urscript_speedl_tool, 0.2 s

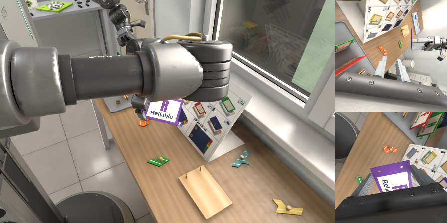R -74 544 650, 5 90 43, 27 -43 86, 101. L -142 499 910, 35 63 -70, -26 -65 -71, 26. Base. Camera 730, 0 67 75, 100 0 0

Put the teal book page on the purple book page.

speedl(in_tool([-0.252, -0.139, -0.056, 0.42, -0.27, 0.86]), a=5) # right
rq_move(43) # right
speedl(in_tool([-0.113, -0.175, -0.206, 0.20, -0.49, 0.98]), a=5) # left
rq_move(194) # left
set_base([0.000, 0.000, 0.00])
